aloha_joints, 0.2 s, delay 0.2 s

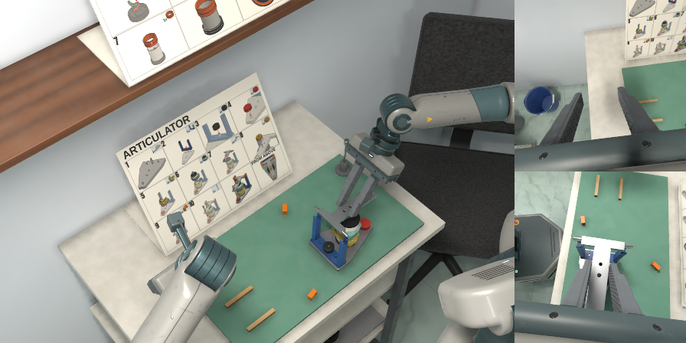R joints 114 79 -114 122 -70 64 -38, 485 -341 165, 13 46 -88, 96 -27 0, 30. L joints 93 34 -62 120 -106 103 66, 615 117 343, 55 -12 -83, -22 -98 0, 60. Torso joints 711. Camera 38 586 1522, 39 -51 -77, -81 -59 -2
[1.627, 0.589, -1.083, 2.088, -1.855, 1.800, 1.159, 0.47, 1.989, 1.387, -1.991, 2.124, -1.217, 1.116, -0.658, 0.23, 0.711]

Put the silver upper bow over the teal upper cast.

[1.626, 0.590, -1.083, 2.089, -1.855, 1.799, 1.159, 0.47, 1.981, 1.392, -2.027, 2.129, -1.235, 1.073, -0.673, 0.14, 0.711]
